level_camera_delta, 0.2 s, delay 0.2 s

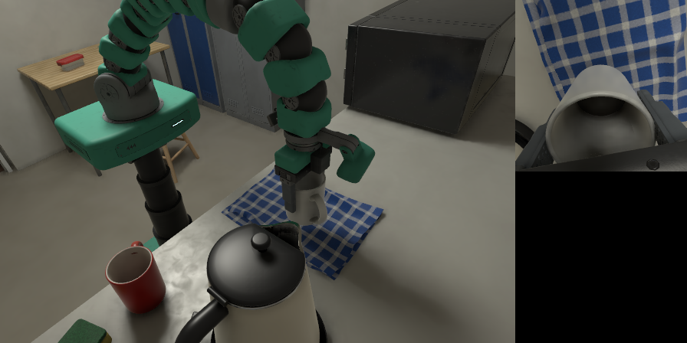R 49 434 487, -1 100 2, 68 -1 73, 78. Camera 1438, -6 61 79, 100 10 0

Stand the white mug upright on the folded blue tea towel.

R541542500498500499482
